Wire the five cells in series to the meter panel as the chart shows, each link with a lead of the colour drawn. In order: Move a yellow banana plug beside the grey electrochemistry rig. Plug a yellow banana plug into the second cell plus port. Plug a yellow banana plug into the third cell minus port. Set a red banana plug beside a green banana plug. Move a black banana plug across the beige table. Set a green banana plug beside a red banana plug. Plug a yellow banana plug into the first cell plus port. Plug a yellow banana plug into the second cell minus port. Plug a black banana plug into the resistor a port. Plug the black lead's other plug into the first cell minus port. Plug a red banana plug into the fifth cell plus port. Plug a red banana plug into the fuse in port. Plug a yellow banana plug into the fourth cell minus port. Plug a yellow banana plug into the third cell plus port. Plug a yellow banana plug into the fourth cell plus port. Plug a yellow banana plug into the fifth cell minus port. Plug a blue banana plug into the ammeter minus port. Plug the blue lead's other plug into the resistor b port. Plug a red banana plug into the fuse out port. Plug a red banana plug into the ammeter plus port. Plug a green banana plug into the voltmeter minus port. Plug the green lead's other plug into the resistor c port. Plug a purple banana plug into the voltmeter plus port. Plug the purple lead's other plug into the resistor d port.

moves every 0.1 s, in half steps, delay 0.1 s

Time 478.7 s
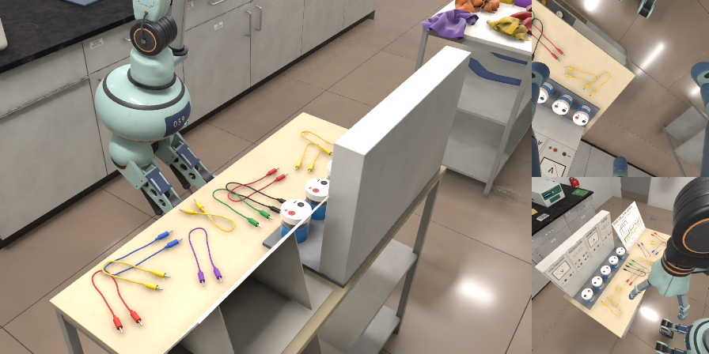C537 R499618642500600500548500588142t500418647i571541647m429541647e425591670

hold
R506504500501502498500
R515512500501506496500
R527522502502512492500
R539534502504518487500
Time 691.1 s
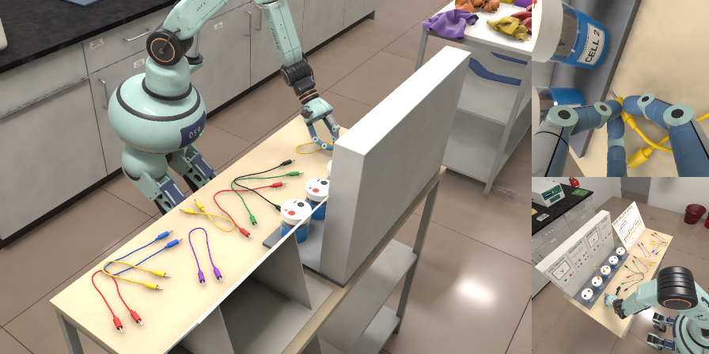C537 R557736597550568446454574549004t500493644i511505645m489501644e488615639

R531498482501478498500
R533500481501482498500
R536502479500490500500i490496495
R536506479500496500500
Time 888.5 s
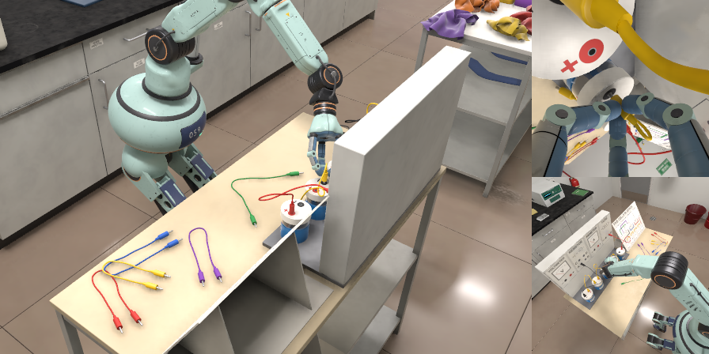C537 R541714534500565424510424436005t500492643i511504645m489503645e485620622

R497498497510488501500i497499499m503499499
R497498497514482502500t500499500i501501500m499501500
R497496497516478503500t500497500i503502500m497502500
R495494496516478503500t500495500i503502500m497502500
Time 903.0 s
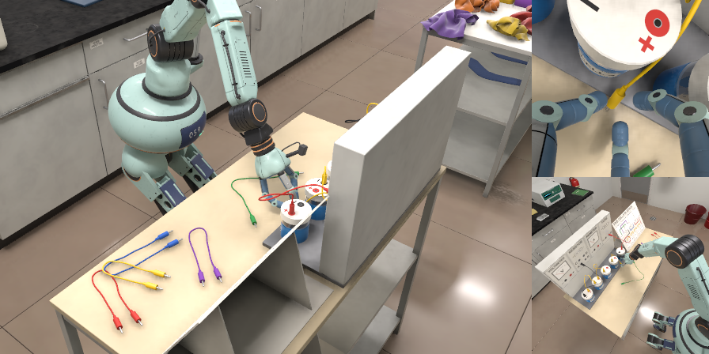C537 R520734528547583471447500415031t500476647i520511647m480512647e466620603

R507518496495490494500
R508516494
R508514494
R507512496
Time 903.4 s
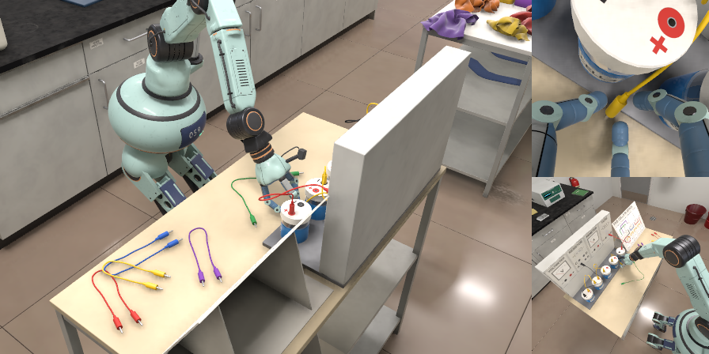C537 R522738527550582471451499413031t500476647i520511647m480512647e467624600

R505506497
R502502499
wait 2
Rt500502500i499500500m501500500
Rt500504499i495497498m506497498
Rt500503500i497498500m503498500
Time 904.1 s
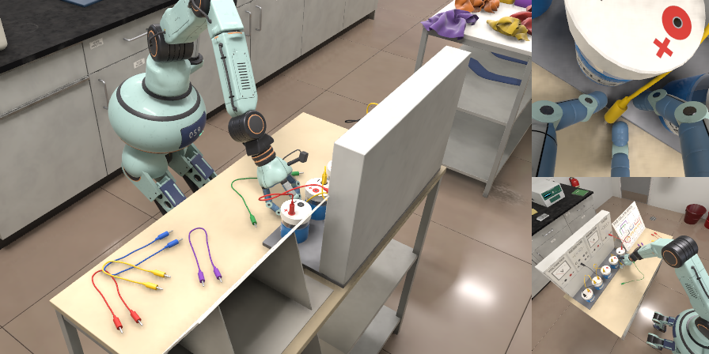C537 R522739527550582471451499413030t500477647i520511647m480512647e467624600

Rt500504499i495497498m506497498
Rt500504501i498499501m503498501
Rt500502499i498499499m503498499
Rt500504498i495497498m506497497
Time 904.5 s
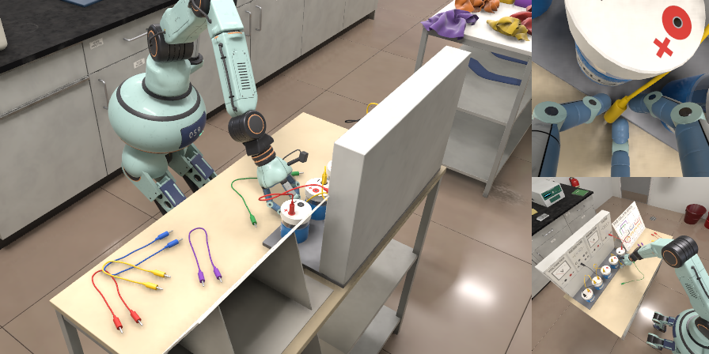C537 R522739527550582471451499413020t500482647i515509646m484509646e467624600

hold
Rt500502499i497498499m504498498
Rt500503499i497498498m505498498
Rt500504498i496497497m503497498
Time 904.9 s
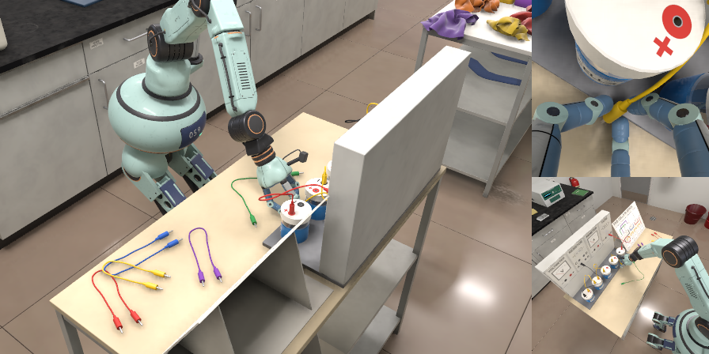C537 R522738527550582471451499413015t500483645i513508645m488508644e467624600

Rt500505498i495496497
Rt500506498i495496498m503497499
Rm503497499
hold
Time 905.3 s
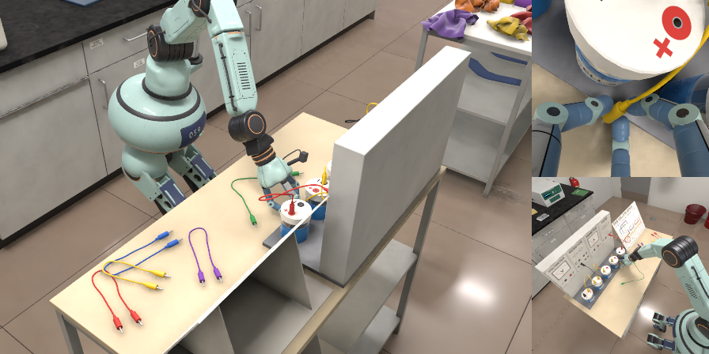C537 R522738527550582471451499413013t500484645i512508644m489507644e467624600

Ri495495497m503496498
hold
R500500500
R500492500
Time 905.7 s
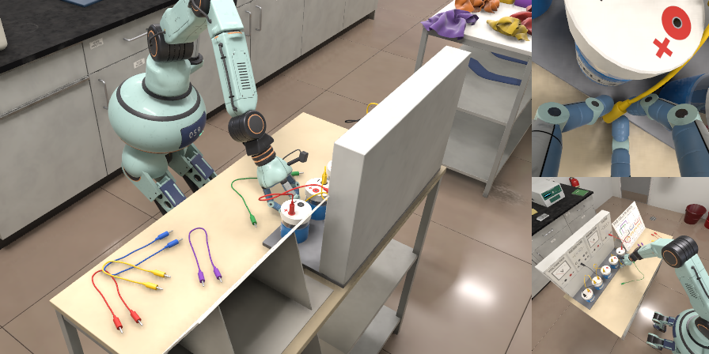C537 R522738527550582471451499413013t500484646i512507645m489507644e467624600

R498484501499500498500
R496472505497500495500t500506497i496495498m502496499
R494464506498498493500
R491458508497496489500
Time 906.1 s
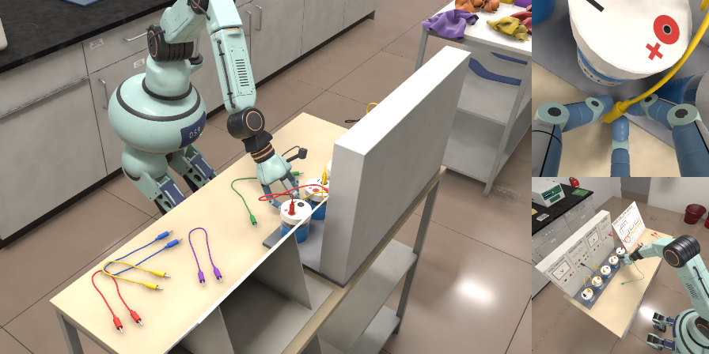C537 R522734527552580470451499413013t500483646i512507645m488506645e465621602

R492454506496496484500
R496454507495494484500
R499452510495494484500i494496497m507497497
R501454511492496485500
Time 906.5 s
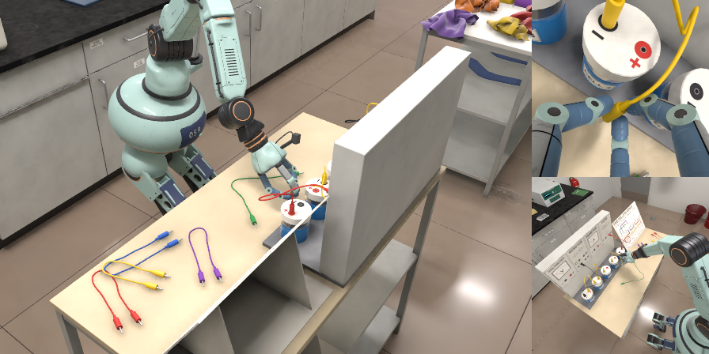C537 R521724529562573470454502411013t500483646i512507645m488506645e461615606

R503456511492496485500
R504456514490494484500
R505456516489494482500
R513462521489494482500
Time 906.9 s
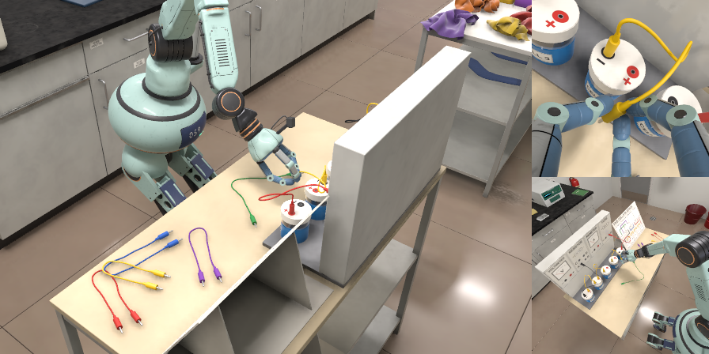C537 R522714532570563467458500409011t500483645i511508645m491507644e458611610

R518472524489492482500
R525480527488492484500
R532484526488492486500
R536484528488492486500
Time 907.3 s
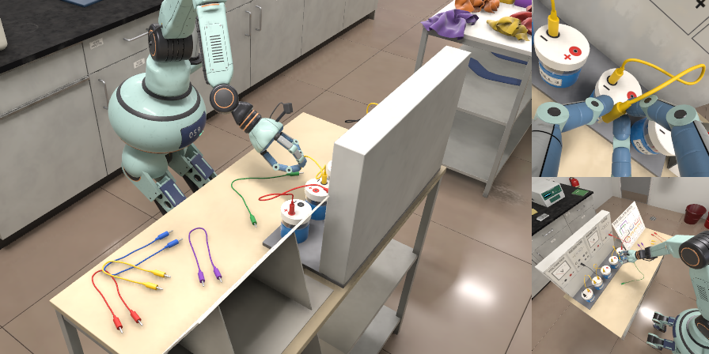C537 R527707537579551466462497408011t500484645i511508645m491507644e459610612

R537486528488492486500
R541490525487494488500
R543496524487494488500
R544500522487494488500
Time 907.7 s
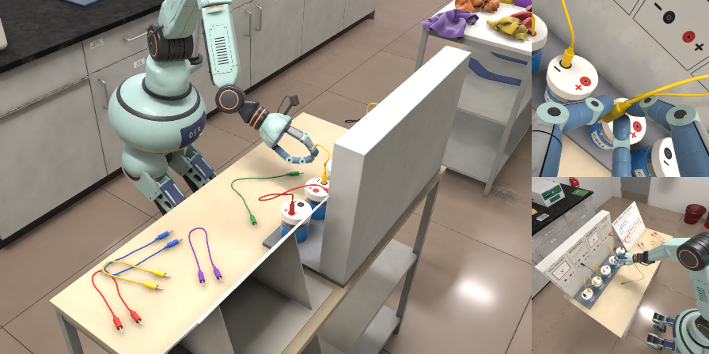C537 R535704543585540466466491406011t500484645i511508645m491507644e462611613

R545502518485496487500
R545502511485498487500
R544506507485498489500
R537516501490496493500
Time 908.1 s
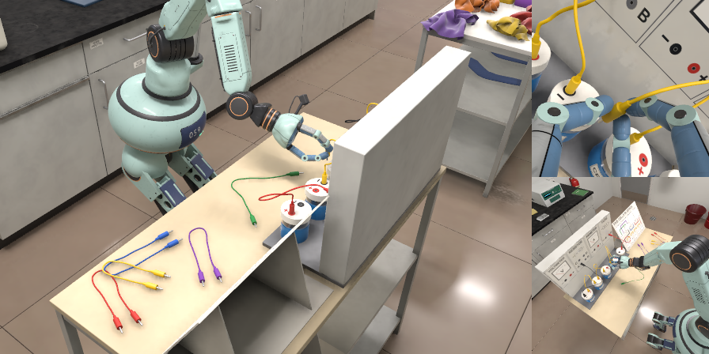C537 R545705546589528465468484407011t500484645i511508645m491507644e468615611

R530526499
R518524495500498500500
R510516495
R503508497
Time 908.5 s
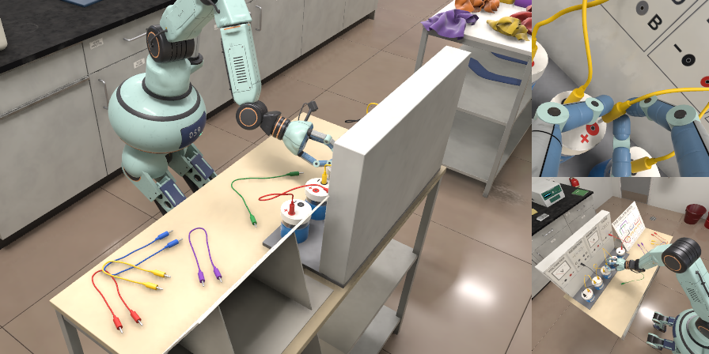C537 R551709545590526466469482407011t500484645i511508645m491507644e471620608

hold
hold
R500500500
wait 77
R500500500501500502500
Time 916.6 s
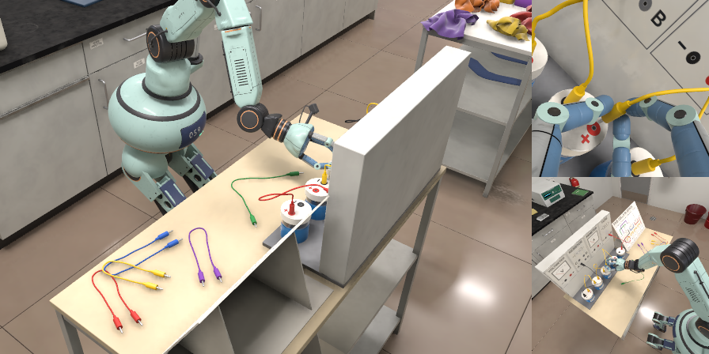C537 R551710545590526466469482406011t500484645i510508645m491507644e471620607

R498500499501500504500
R498500501502500507500
R498502501502500509500
R500504500502500509500
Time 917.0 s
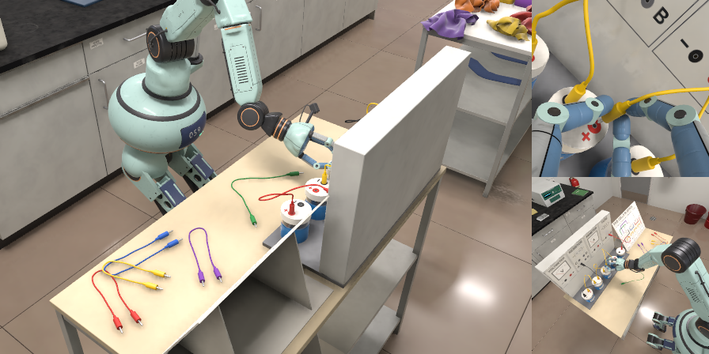C537 R551710545589530466470482406011t500484645i510508645m491507644e471619609

R500506500502500507500
R500504500501500504500
hold
hold
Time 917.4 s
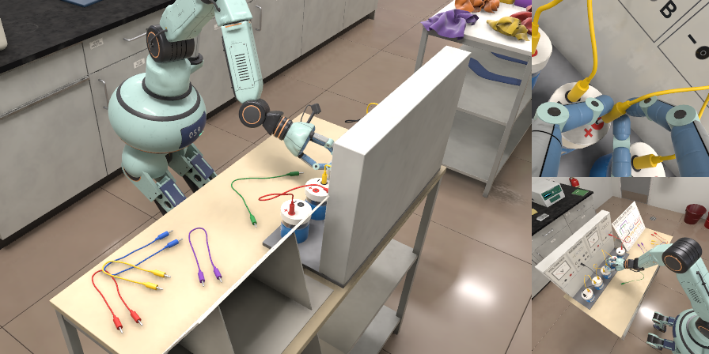C537 R551711545588534466471481406011t500484645i510508645m491507644e471618609

hold
R502502501
R504504501
R502504501
R500504500
R500506500
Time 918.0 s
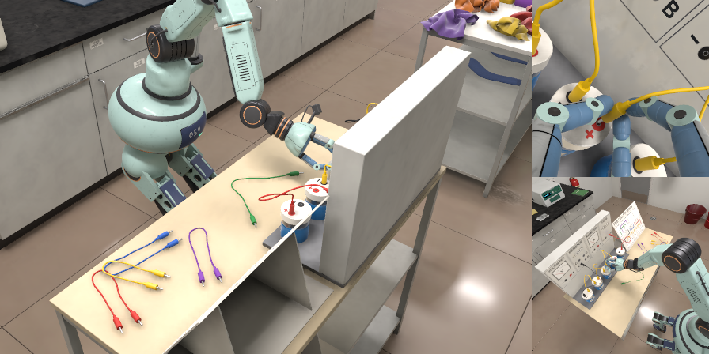C537 R551712545588534466471481406011t500484645i510508645m491507644e471619609

R500506500
R500506500
R500506500
R500506500
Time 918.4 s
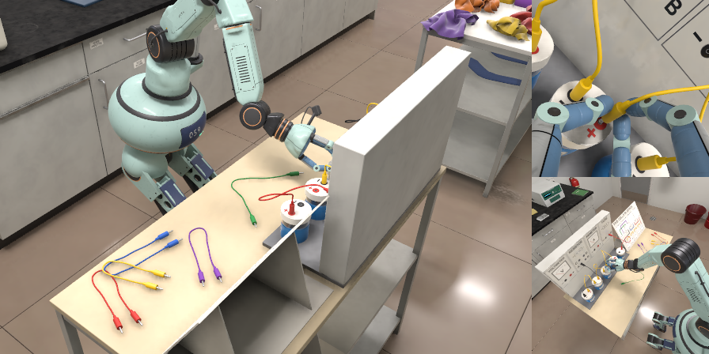C537 R551713545588534466471481406011t500484645i511508645m491507644e471620608

R500506500
R500500500t500508497i493495496m505495497
Rt500509497i492494495m506494496
hold
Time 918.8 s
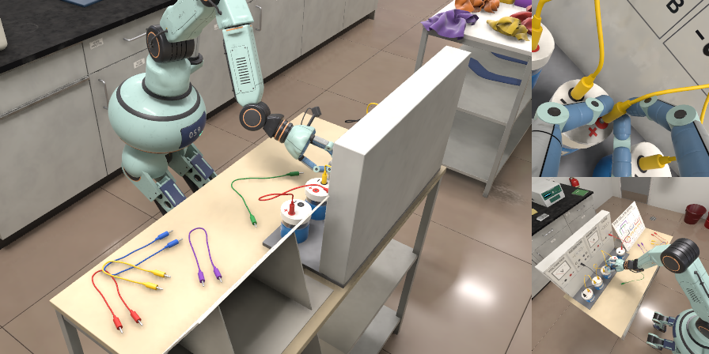C537 R551713545588534466471481406011t500484645i510508645m491507644e471620608

hold
Rt500509496i492493495
hold
Ri493494496
Rt500511495i489492494m510492494
R502502501t500513494i488491492m511492493
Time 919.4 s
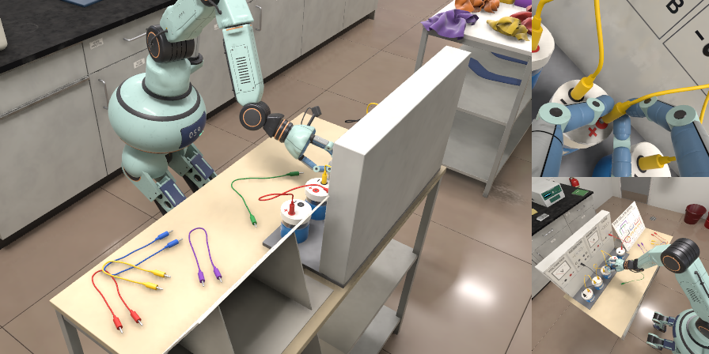C537 R551713545588534466471481406010t500484646i510508645m492507644e471620608

R501506502i487491492
R499508502
R498510499t500515493i485489490m513490491
Rt500516491i483488488m515488489
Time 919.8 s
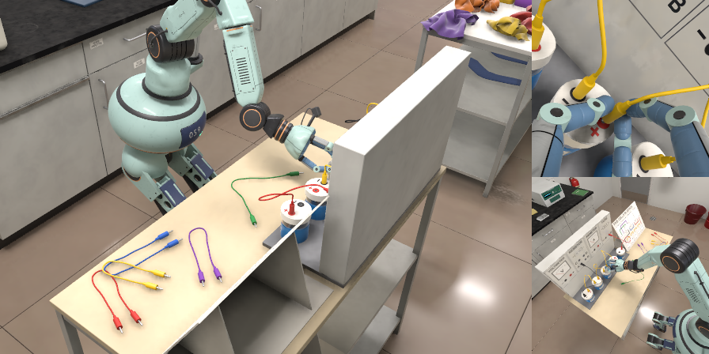C537 R551714545588533466471481406009t500485646i510508645m493507644e472620608

R500508500t500518490i481486486m517487487
R500508500
R500510500
R500510500
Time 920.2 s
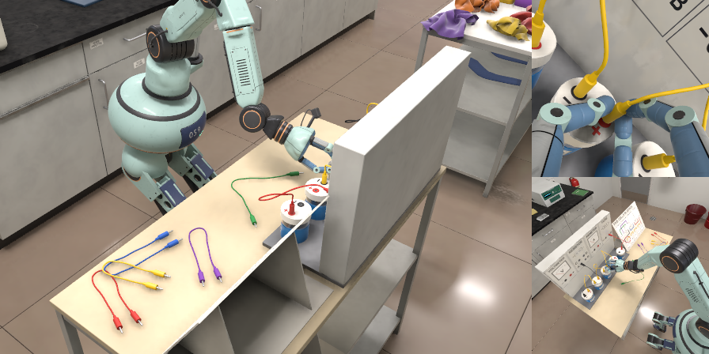C537 R551715545588533466471481406008t500485646i509508644m495507643e472621607

R500512500
R500514500
R500514500
R498514499
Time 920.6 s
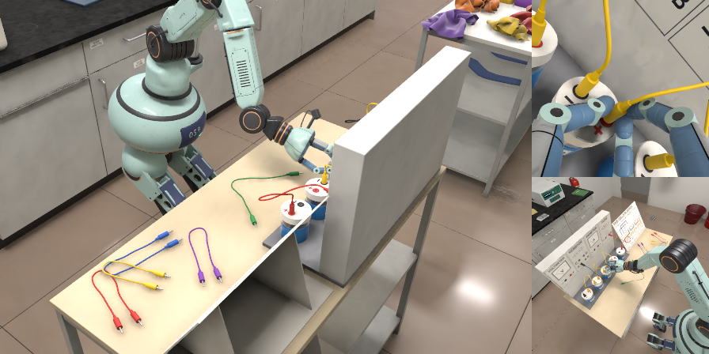C537 R551715545588533466471481406007t500485646i508508644m496507643e472621607

R498516499i484486487m513487489
R498518499
R498520499
R501498498
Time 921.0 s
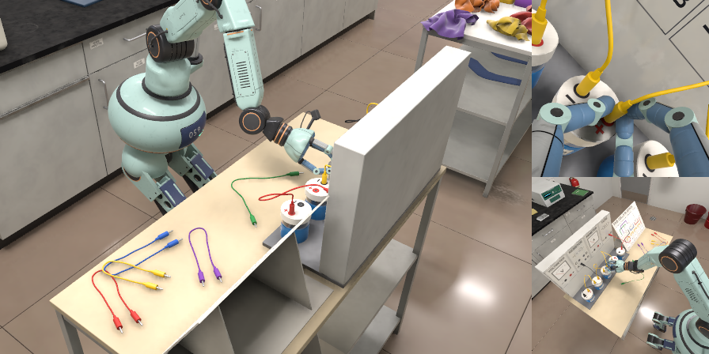C537 R551716545588533466471482406007t500485646i508508644m496507642e473622606

hold
hold
R498498499t500519490i486486488
hold
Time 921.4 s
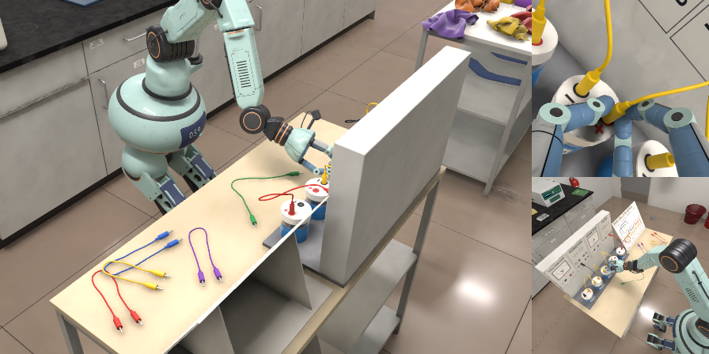C537 R551716545588534466471482406007t500484646i506508644m495507643e472621607

hold
R498498501i487485489
hold
R499496502t500511495i492492495m508493495
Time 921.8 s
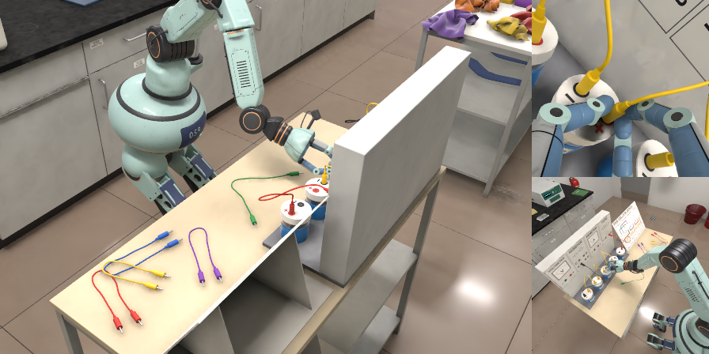C537 R551716545588534466471482406006t500484646i506507644m495506643e472621607

R501492502t500501500i499499500m501499500
R499486504t500498500i502501500m499501500
R492482506t500497499i504502499m497502499
R488488507t500497499m498501499
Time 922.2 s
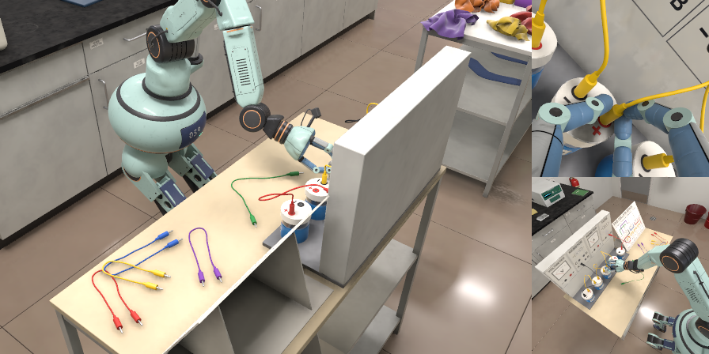C537 R550713546588534466471481406011t500482646i508508644m492508644e471620608

hold
Ri506501501m495501501
Ri508501503m494502503
Rt500499501i510501503m493502503
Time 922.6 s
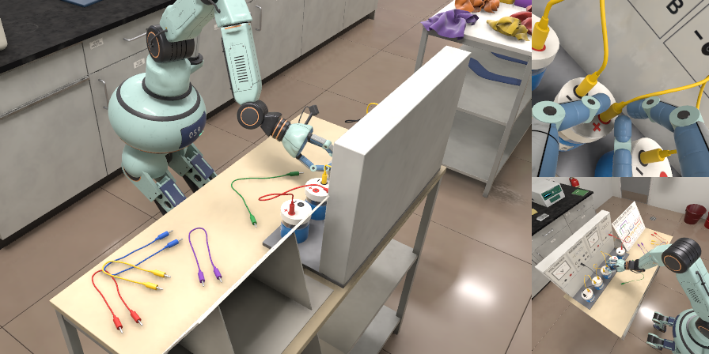C537 R549713546588534466471481406018t500480646i512510644m488509644e471619609

Ri510501503m494501502
R498498501i509500502
R488494505502502501500i508500502m498500501
R476490509
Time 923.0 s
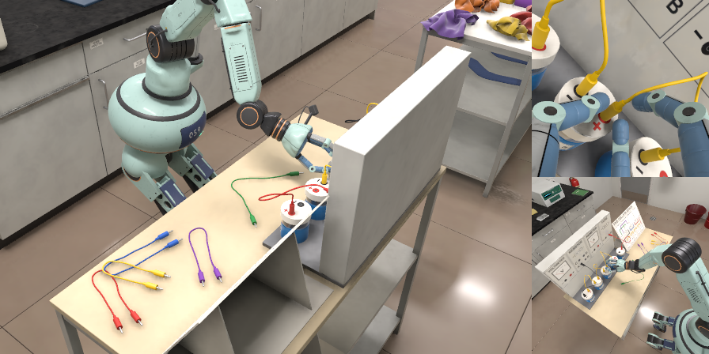C537 R548713547588534466470482406027t500479647i520511647m483510646e470618609

R460484515503504503500
R447478517510508503500i500499501
R449480518520508498500i496499500
R460486515525506495500i495499499
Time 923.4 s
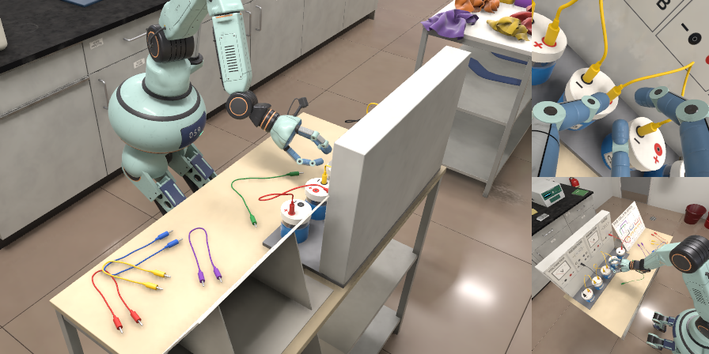C537 R538709550586537465466489407029t500479647i523511648m482510647e465612614

R477494506518502497500
R493498502i497500499
hold
hold
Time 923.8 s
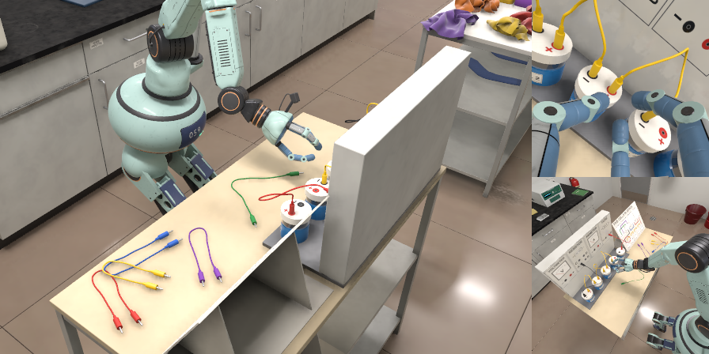C537 R535708551586538467465497406026t500479647i519510647m482510647e463610615

R485496502511506497500
R468492503525510493500
R458492502530510492500
R455494497529510494500
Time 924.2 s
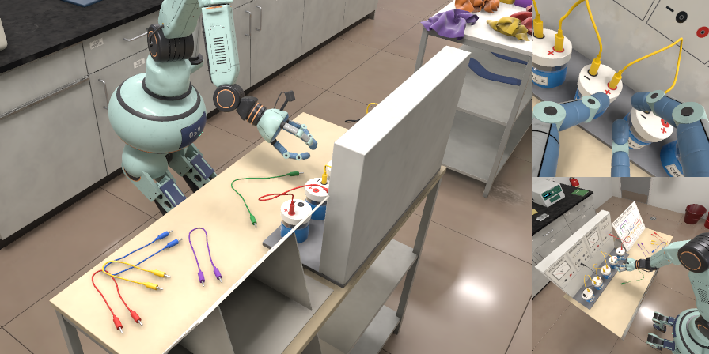C537 R530707552586540467460512409026t500479647i518511647m482510647e460608616

R452496492531512495500
R452496487531514495500
R449496482528514496500
R450494479528514496500
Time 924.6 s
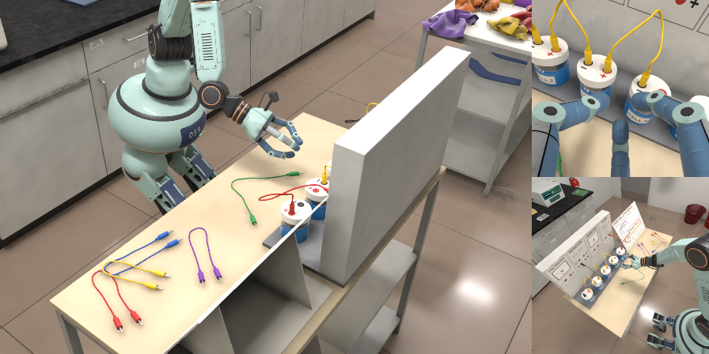C537 R519706549584543468453533418026t500479647i518511647m482510647e455606616

R451496477529516494500
R451496475529516494500
R451496475526514495500
R449496474528516496500
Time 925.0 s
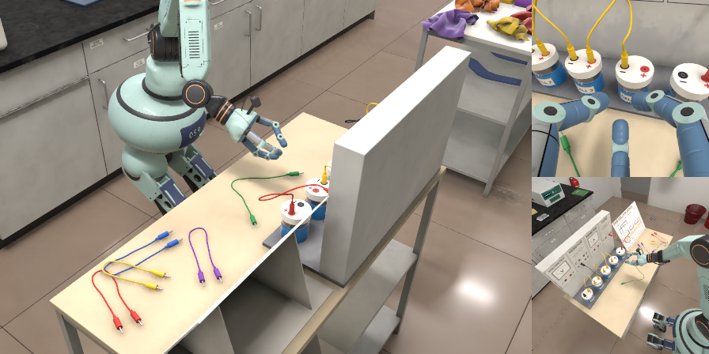C537 R508705544583546468446551433026t500479647i518511647m482510647e450605615

R451498477528516496500
R454500478528516496500
R457502476528516498500
R458502475528516498500
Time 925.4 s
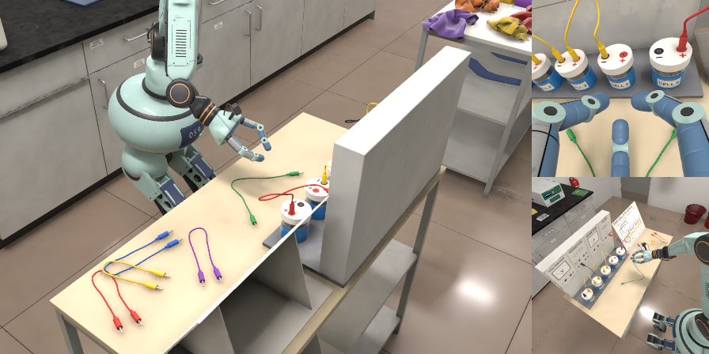C537 R498705539580551469441565452026t500479647i518511647m482510647e447605613

R458502473528516498500
R459502471528516498500
R459502469528516498500
R457502468528516498500
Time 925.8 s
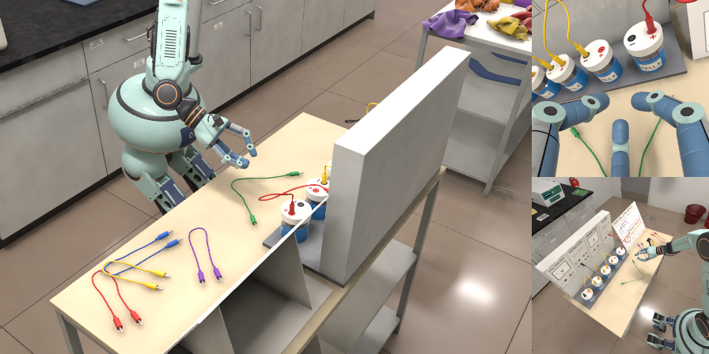C537 R488705533578556471438574474026t500479647i518511647m482510647e443606610

R457506470528518498500
R457512470527518500500
R457510468527518502500
R455508468527518502500
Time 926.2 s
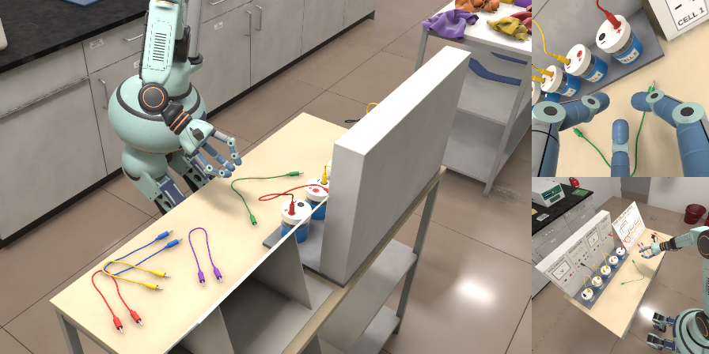C537 R479707526575561473436577499026t500479647i518511647m482510647e440609605

R460508467525516501500
R464510466522516503500
R472508475516512503500
R480504483510508501500
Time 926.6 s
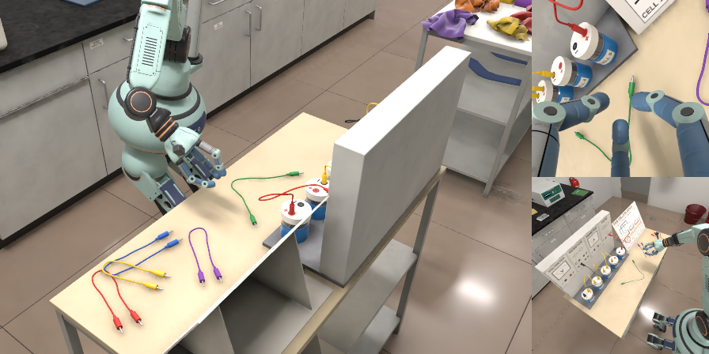C537 R471709520571566476437575518026t500479647i518511647m482510647e437612601

hold
R497500497502502501500
hold
hold
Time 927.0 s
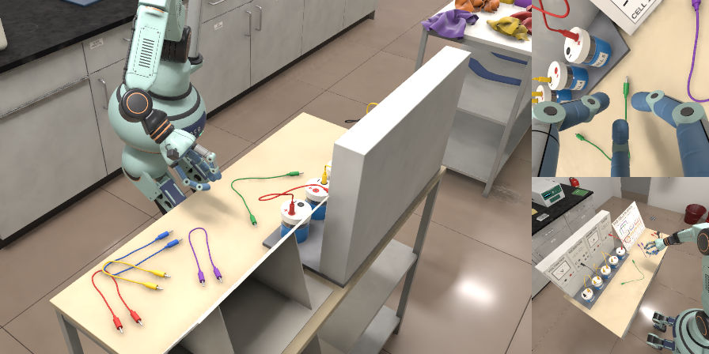C537 R469709519570567476437574522026t500479647i518511647m482510647e436612600

hold
B500497500
B499493500
R500502500 B498487500
B497482500
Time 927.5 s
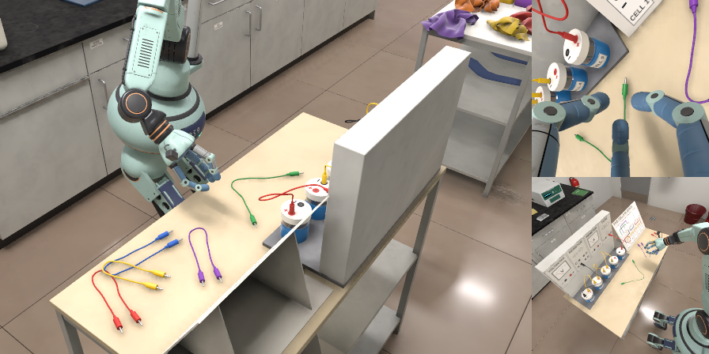C537 R468709517570567476437574521026t500479647i518511647m482510647e435612598

B497477500
B497473500
B496470501
B496467501
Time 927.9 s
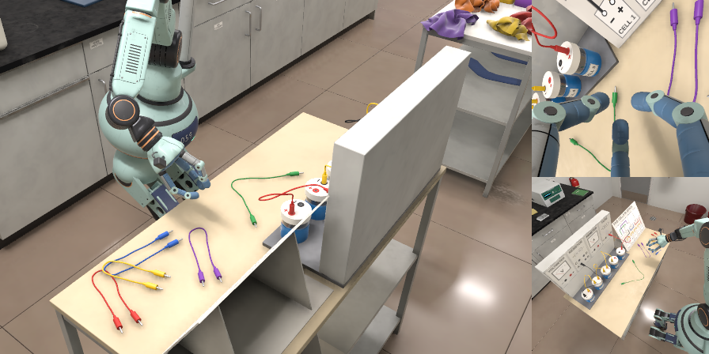C537 R462709508570567476437574521026t500479647i518511647m482510647e428612589

B496466500
B495464500
B495464500
B495463500
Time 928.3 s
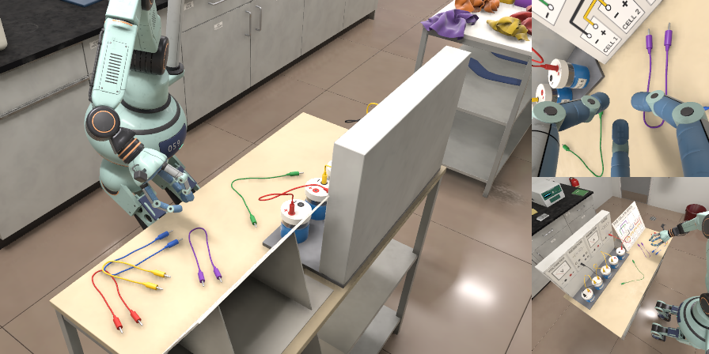C537 R452709495570567476437574521026t500479647i518511647m482510647e419612576

B495465500
B496467501
B496469501
B496473500
